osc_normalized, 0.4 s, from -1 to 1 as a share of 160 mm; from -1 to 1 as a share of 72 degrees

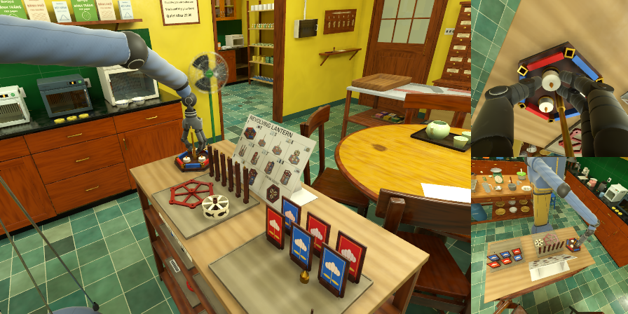R 914 128 60, -5 -6 -100, 49 -87 3, 28, tips 0 -25 176, 15 26 178, -15 24 178. Base. Camera 307 -1088 679, 52 72 -45, 80 -60 -5

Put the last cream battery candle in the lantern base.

[0.001, 0.004, -0.067, 0.000, 0.000, 0.000, 0.84, 0.000, 0.000, 0.000, 0.000, 0.000, 0.000, 0.000, 0.000, 0.000, 0.000, 0.000, 0.000]
